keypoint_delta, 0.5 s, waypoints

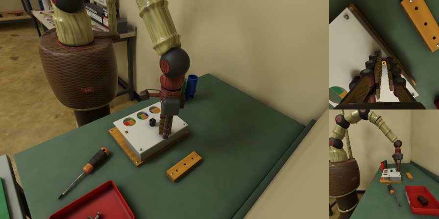R 46 498 459, 0 100 0, 9 0 -100, 9. Base. Camera 581, 6 64 76, 100 -9 0

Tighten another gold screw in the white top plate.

R497500503524500481475500517 B501500500
